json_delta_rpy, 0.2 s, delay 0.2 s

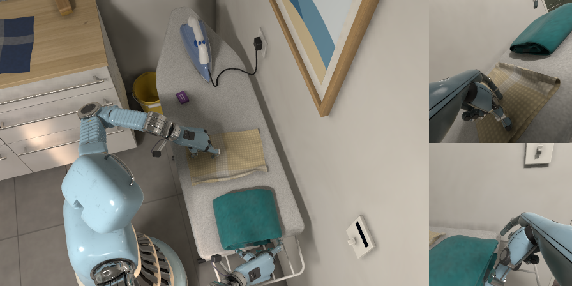R 499 -143 968, 1 64 -77, 100 -1 0, 73, tips 16 22 126, 16 155 127, 7 69 82, -9 63 72, -21 60 63. L 415 248 897, -1 1 -100, -94 34 1, 29, tips 17 -52 128, 17 -125 127, 7 -70 82, -9 -63 72, -20 -60 63. Camera 289 -427 2337, 11 44 -89, 97 -26 -1

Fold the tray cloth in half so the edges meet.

{"left": {"position": {"x": 0.1, "y": -0.5, "z": 8.8}}}
